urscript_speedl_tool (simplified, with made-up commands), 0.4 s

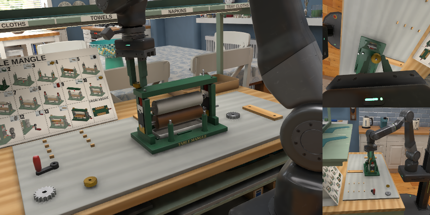R -80 202 840, 1 100 -1, -79 1 62, 29. Base. Camera 1184, -2 32 95, 100 7 0

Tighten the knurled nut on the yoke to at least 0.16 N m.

speedl(in_tool([0.000, 0.000, -0.002, 0.00, 0.02, 1.22]), a=5)
rq_move(195)
set_base([0.000, 0.000, 0.000])
